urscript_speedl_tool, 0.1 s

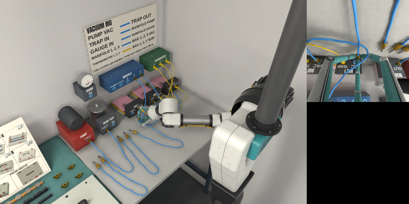R -76 1062 1118, -53 71 46, -84 -35 -41, 12, tips 0 -13 199, 11 8 199, -9 5 199. Base. Camera 1101, 0 64 77, 100 0 0

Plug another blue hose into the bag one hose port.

speedl(in_tool([-0.033, 0.004, 0.036, 0.04, -0.01, 0.04]), a=5)
rq_move(255)
set_thumb([0.000, 0.000, 0.000])
set_index([0.000, 0.000, 0.000])
set_middle([0.000, 0.000, 0.000])
set_base([0.000, 0.000, 0.00])
